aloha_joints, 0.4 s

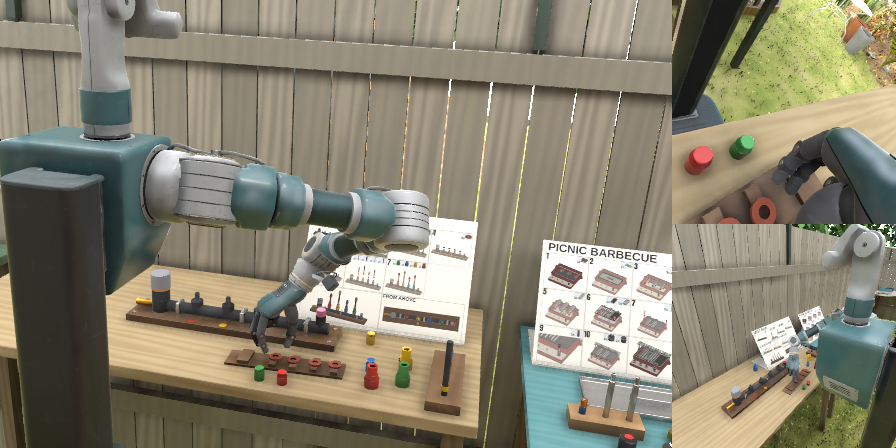R joints 71 57 -104 98 117 -61 -100, 388 -179 49, 0 1 -100, -56 83 0, 35, tips 15 22 125, 24 72 126, 6 71 125, -10 40 66, -21 39 60. Torso joints 821. Base. Camera -869 -568 745, 93 20 -30, 22 -97 5
[1.240, 1.000, -1.823, 1.702, 2.036, -1.065, -1.740, 0.36, 0.015, 0.022, 0.125, 0.024, 0.072, 0.126, 0.006, 0.071, 0.125, -0.010, 0.040, 0.066, -0.021, 0.039, 0.060, 0.821, 0.000, 0.000, 0.000]

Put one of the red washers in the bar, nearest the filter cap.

[1.240, 1.000, -1.823, 1.702, 2.036, -1.064, -1.740, 0.73, 0.015, -0.012, 0.123, 0.016, 0.105, 0.124, 0.006, 0.043, 0.078, -0.010, 0.041, 0.066, -0.021, 0.039, 0.059, 0.821, 0.000, 0.000, 0.000]
